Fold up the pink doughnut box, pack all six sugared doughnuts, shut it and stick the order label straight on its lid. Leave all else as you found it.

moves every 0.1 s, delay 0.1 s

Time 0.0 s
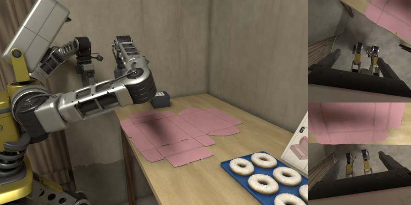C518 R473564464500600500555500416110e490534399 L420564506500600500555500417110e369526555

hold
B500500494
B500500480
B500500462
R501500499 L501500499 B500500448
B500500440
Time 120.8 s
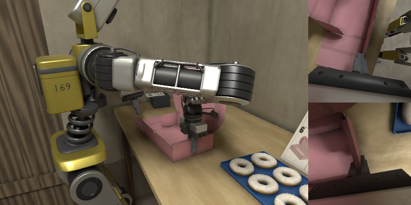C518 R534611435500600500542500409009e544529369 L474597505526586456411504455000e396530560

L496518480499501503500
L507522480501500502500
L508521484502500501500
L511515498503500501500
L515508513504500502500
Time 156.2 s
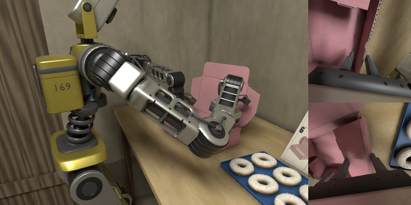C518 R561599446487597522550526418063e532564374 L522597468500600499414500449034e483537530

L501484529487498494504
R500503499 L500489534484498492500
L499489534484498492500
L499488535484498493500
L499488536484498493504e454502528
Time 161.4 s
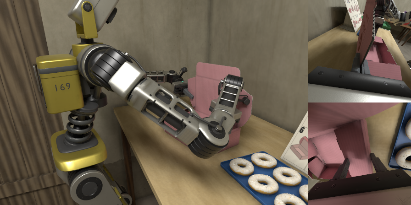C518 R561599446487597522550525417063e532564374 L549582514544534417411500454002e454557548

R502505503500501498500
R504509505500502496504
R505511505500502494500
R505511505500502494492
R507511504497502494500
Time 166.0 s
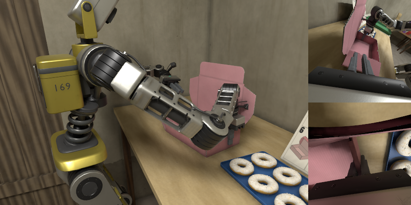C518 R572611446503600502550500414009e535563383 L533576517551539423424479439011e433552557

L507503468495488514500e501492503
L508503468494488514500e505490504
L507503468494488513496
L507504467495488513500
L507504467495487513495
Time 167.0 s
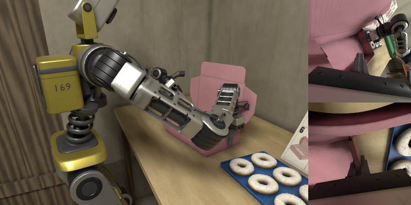C518 R572611446503600502550500414009e535564383 L539581482558556441478441422000e449543556

L507511475495487514500
L507512475494487514500
L507511476494487513500
L506511475495487513500
L506512474495488514500
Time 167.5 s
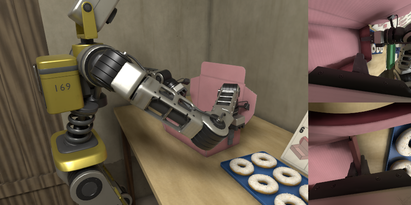C518 R572611446503600502550500414009e535564383 L542587469556566449512433426000e461549548

L506511474495488514500
L507513475495489512500e522508478
L511517477496491509500
L515523479498495505500
L519527481
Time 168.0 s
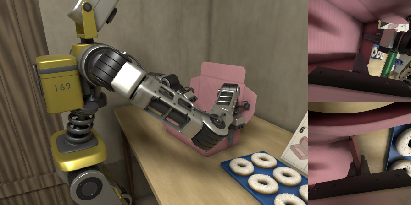C518 R572611446503600502550500413009e535563383 L547595455551573454537433435000e471555535

L522529482500499500500
L521530481
L516523485
L508511493
hold
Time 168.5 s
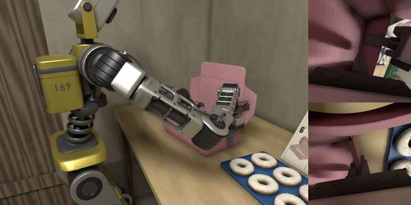C518 R572611446503600502550500413009e535563383 L555608447551573454538434435000e477560523

L500500501
hold
L504505497
L512514491
L513517489e510501482
L508512492e507500488
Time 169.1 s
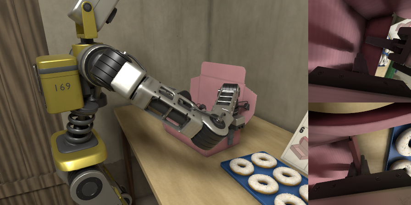C518 R572611446503600502550500413009e535563383 L558611445551573454538433436000e479561518

L504505496
L501505497
L500504499
L500503499
R500501500500500500514 L500503499
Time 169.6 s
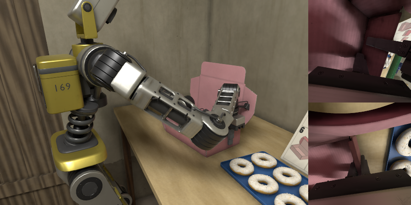C518 R572611446503600502550500413009e535564383 L560614443551573454537433436000e479561516

R500501500500500500511
hold
hold
hold
hold
R501491500
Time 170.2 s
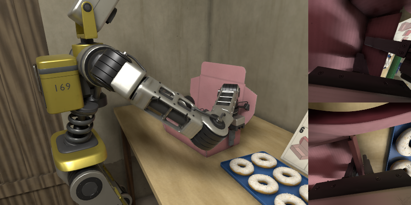C518 R572611446503600502550500413020e535564383 L560614443551573454537433436000e479561516

R501473499
R501462498e513478495
R500460499e516470493
R498471499497501500493e514473499
R496487499492501500500e510480507
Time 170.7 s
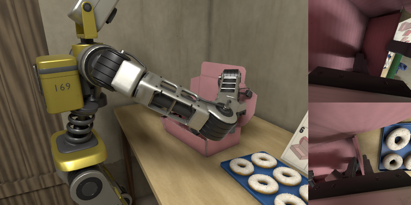C518 R572594446504600500550498413013e541553381 L560614443551573454537433436000e479561516

R494499498488501500496e508485513
R494502498487501499500e507486516
R494501498487500499492e506487517
R494501498487500499500e505487517
R495501498490501499500e504490514
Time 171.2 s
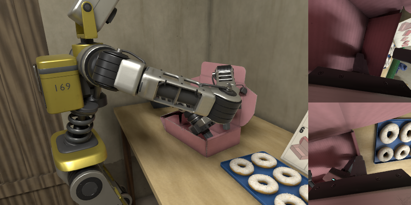C518 R568594445504597477549478416000e544545389 L560614443551573454537433436000e479561516

R498500499495501500500
hold
hold
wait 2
R500501499
hold
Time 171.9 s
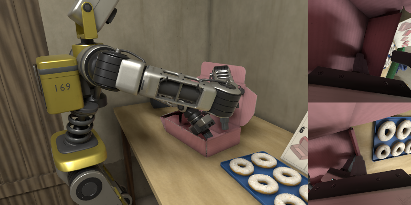C518 R567594445504596473548474416000e545544390 L560614443551573454537433436000e479562516

R500501499
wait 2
R500500500
R499502501
R499506502 L499504500
R499508502e501497502
R500508501e501494502
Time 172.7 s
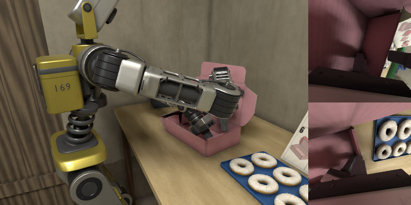C518 R567597445504596473548474416000e545544391 L560614443551572454537433436000e479562516

R501507501e501497501
R501509501
R501510501
R501509500
hold
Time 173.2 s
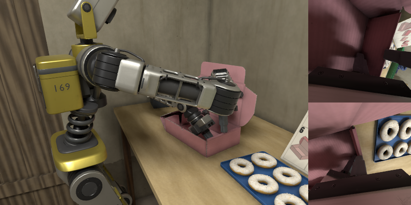C518 R567597445504596472548474416000e545543391 L560614443552572454537433436000e479562516

hold
hold
R501511500
R501512500
R501513500
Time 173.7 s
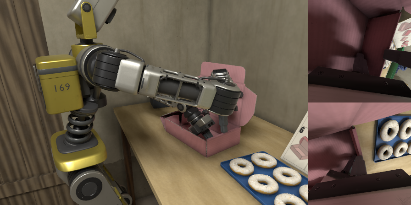C518 R567598445504596472548474416000e545543391 L560614443552572454537433436000e479562516

hold
hold
R501512500
hold
hold
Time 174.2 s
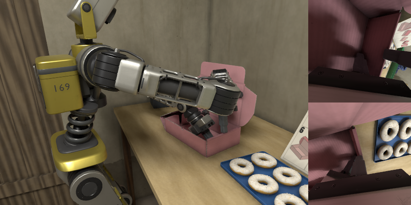C518 R567598445505596472547473416000e545543391 L560614443552572454537433436000e479562516

R501509500
R502504500e501497498
R502498499e503490498
R502492499e503489498
R501491500
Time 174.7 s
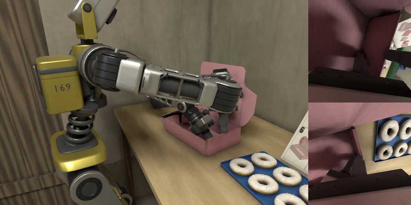C518 R567596445504596472548474416000e546540391 L560614443552572454537433436000e479562516

R500495500 L499504500
hold
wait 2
L498502501
L496498503
L487486510
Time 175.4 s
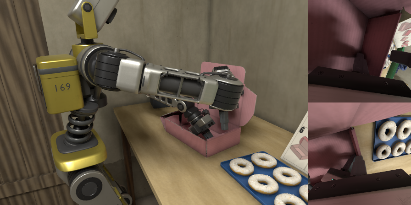C518 R567595445504596473548474416000e546539390 L560614443551572454537433436000e479562517

R499500501501500500500 L479473517500500500514
R495498504507500501500 L476467519500500500507
R492497507513499503500 L476467519500500501505
R491496508517499504500 L476465520e486483531
R489496509518500505500 L475466522500501500505e484481531
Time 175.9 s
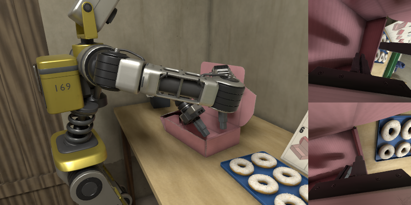C518 R565594447502599485549487414000e546540384 L549599452551573454538433436006e472556533

R489497509517500505500 L476473528499502500500
R490498508516500504500 L480481531498502501500
R493499505510500502500 L488490522
R497500502504500501500 L496496508
hold
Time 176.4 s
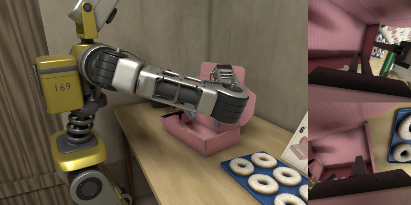C518 R561592451497599511549511414000e544542375 L540589465549572452537433436011e464551545

hold
R493502505507501502500 L493497518498501500506
R486504510514502504500 L485494535496502500512
R483504512517502505500 L482493544496502501500
R483503513517502505500 L483493543496503501506
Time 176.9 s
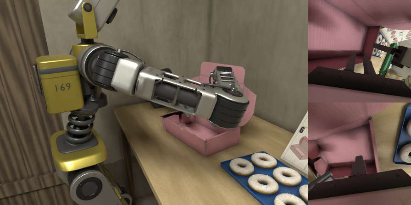C518 R557593454494597524547524415000e541545370 L536587475548571449536430438023e454548552

R483504513517502505500 L483492542496503501500e466487518
R483503513517502505500 L483492541496503501506
R483502513517502505500 L483491540497503501500
R484503512517502506500 L483494540496503501504
R486505512516502505500 L483502539496503500500
